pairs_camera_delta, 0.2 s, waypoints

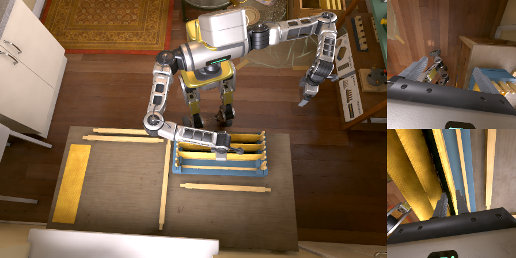R 128 118 1160, 4 32 95, -5 95 -32, 21. L 524 -173 1139, 4 33 94, -22 92 -31, 110. Base. Camera 1293, -5 -33 -94

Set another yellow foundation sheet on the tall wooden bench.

R: rotation rx=+0.0 ry=+0.0 rz=+0.0 grip=-21 | L: position x=+1 y=+1 z=+0 rotation rx=+0.1 ry=+0.3 rz=+0.4 | base forward=+0 left=+0 turn_left=+0.0
